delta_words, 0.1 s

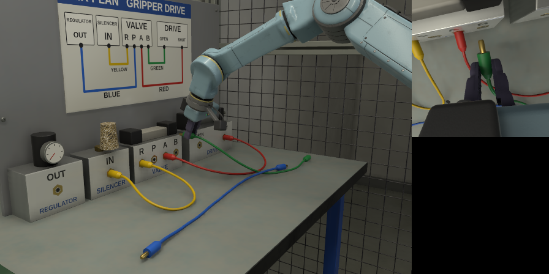R -46 210 1000, -30 91 29, 57 -7 82, 15. Base. Camera 324, 0 21 98, 100 0 0

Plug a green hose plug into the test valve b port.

R away 1 cw 1 close 15
